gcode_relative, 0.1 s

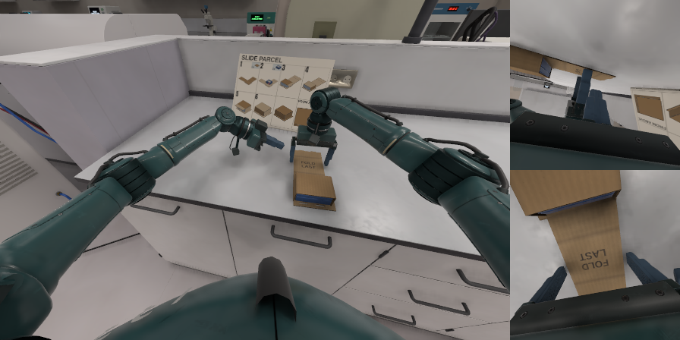R 594 -145 919, 0 -1 -100, 9 100 -1, 110. L 616 -40 962, 10 -88 -47, 99 12 0, 0. Base. Camera 112 7 1302, 73 6 -68, 8 -100 0

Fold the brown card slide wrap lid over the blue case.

T1 G91 G1 X0.6 Y-0.9 Z-1.6
T2 G91 G1 X0.0 Y0.0 Z0.0 A0.0 B0.0 C0.0 S0.4
